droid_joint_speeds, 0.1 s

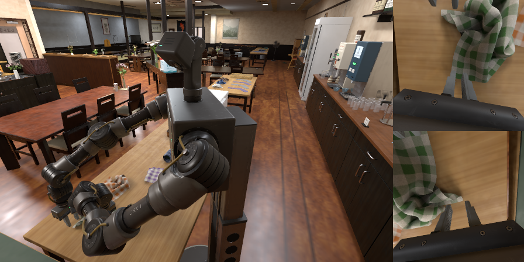R joints 73 -6 -117 33 -61 8 -10, 618 -97 34, 3 -3 -100, 56 83 0, 31. L joints 47 -2 -68 72 -78 -53 102, 472 -48 34, 18 -12 -98, -66 -75 -3, 15. Torso joints 860. Base. Camera 161 645 841, -17 -88 -45, -98 19 0

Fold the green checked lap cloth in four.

[-0.10, -0.35, -0.84, -0.83, 0.24, 1.07, 0.00, 0.69, 0.24, -0.22, -0.02, -0.62, -0.26, 0.35, 0.02, 0.72, 0.003, 0.000, 0.000, 0.00]
